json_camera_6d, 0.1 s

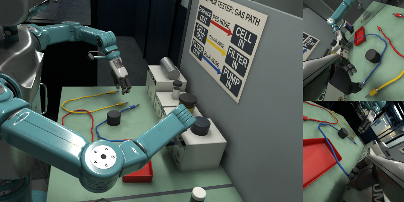R 55 154 932, 4 81 59, -23 -56 79, 8, tips 17 34 125, 21 56 125, 3 58 125. L -137 -53 1131, 2 79 61, -64 -46 62, 33, tips 15 -23 124, 21 -71 126, 4 -71 125. Base. Camera 656, 11 -85 -51
{"right": {"position": [0.055, 0.154, 0.932], "rotation": [-0.971, 0.168, -0.169, -0.235, -0.564, 0.792], "gripper": 0.008, "thumb": [0.017, 0.034, 0.125], "index": [0.021, 0.056, 0.125], "middle": [0.003, 0.058, 0.125]}, "left": {"position": [-0.137, -0.053, 1.131], "rotation": [-0.768, 0.403, -0.498, -0.640, -0.458, 0.617], "gripper": 0.033, "thumb": [0.015, -0.023, 0.124], "index": [0.021, -0.071, 0.126], "middle": [0.004, -0.071, 0.125]}, "base": [0.000, 0.000, 0.000]}

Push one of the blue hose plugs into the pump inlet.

{"right": {"position": [0.052, 0.154, 0.932], "rotation": [-0.972, 0.168, -0.163, -0.230, -0.565, 0.793], "gripper": 0.000, "thumb": [0.017, 0.056, 0.117], "index": [0.020, 0.043, 0.120], "middle": [0.004, 0.051, 0.122]}, "left": {"position": [-0.136, -0.053, 1.131], "rotation": [-0.768, 0.403, -0.498, -0.640, -0.458, 0.617], "gripper": 0.034, "thumb": [0.015, -0.023, 0.124], "index": [0.021, -0.071, 0.126], "middle": [0.004, -0.071, 0.125]}, "base": [0.000, 0.000, 0.000]}
